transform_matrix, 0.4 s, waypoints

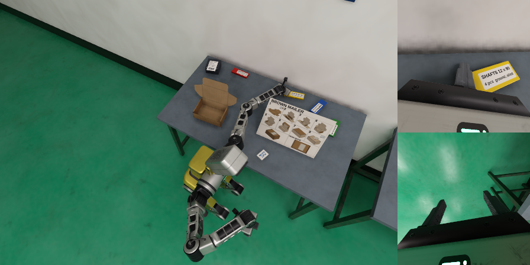R 375 -167 140, 20 3 -98, -16 99 0, 88. L 122 937 23, 20 78 -59, 97 -25 0, 0. Base. Camera 312 -366 1459, -35 35 -87, 81 58 -9
right matrix: -0.965 -0.165 0.203 0.375 -0.162 0.986 0.032 -0.167 -0.206 -0.002 -0.979 0.140; gripper: 0.088
left matrix: 0.144 0.969 0.199 0.122 0.572 -0.245 0.783 0.937 0.808 0.001 -0.589 0.023; gripper: 0.000
base: 0.000 0.000 0.000

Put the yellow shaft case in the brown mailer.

left matrix: 0.228 0.946 0.230 0.130 0.668 -0.324 0.670 0.906 0.709 0.001 -0.706 0.023
